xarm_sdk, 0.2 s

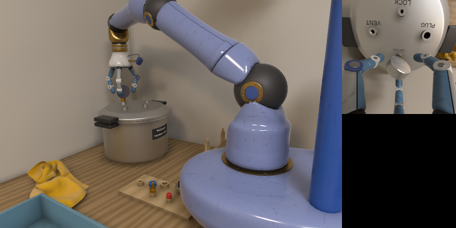R 581 -298 247, 0 0 -100, 63 78 1, 73, tips 0 -45 146, 38 22 146, -39 22 147. Base. Camera 45 616 413, 33 -91 -25, -94 -34 -3
arm.set_servo_cartesian([581.4, -297.9, 247.4, 179.7, 0.1, 140.9])
arm.set_gripper_position(438)
arm.move_thumb(0.0, -44.8, 146.3)
arm.move_index(38.4, 22.4, 146.3)
arm.move_middle(-38.5, 22.3, 146.7)
base.move(0.0, 0.0, 0.0)

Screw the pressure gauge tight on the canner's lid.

arm.set_servo_cartesian([585.8, -295.2, 248.1, 179.7, 0.1, 169.4])
arm.set_gripper_position(423)
arm.move_thumb(0.0, -42.8, 146.3)
arm.move_index(36.4, 21.4, 146.3)
arm.move_middle(-36.6, 21.3, 146.7)
base.move(0.0, -0.1, 0.0)
